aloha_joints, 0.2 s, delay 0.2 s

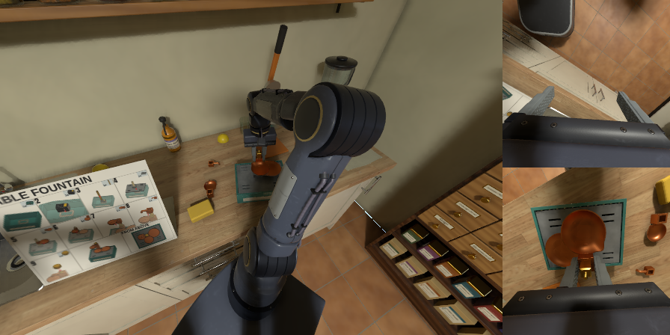R joints 47 -4 7 102 -16 69 11, 279 -474 162, -1 0 -100, 74 68 0, 25. L joints 16 6 0 89 -20 80 -14, 392 398 213, 0 0 -100, 0 100 0, 110. Torso joints 536. Base. Head -54 48. Camera 18 -64 639, 39 -54 -74, -81 -59 0
[0.283, 0.100, 0.001, 1.552, -0.341, 1.400, -0.238, 1.00, 0.829, -0.063, 0.122, 1.787, -0.278, 1.206, 0.197, 0.23, 0.536, 0.000, 0.000, 0.000, -0.942, 0.837]

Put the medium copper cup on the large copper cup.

[0.283, 0.100, 0.001, 1.552, -0.341, 1.400, -0.238, 1.00, 0.832, -0.035, 0.112, 1.834, -0.289, 1.130, 0.216, 0.00, 0.536, 0.000, 0.000, 0.001, -0.942, 0.837]
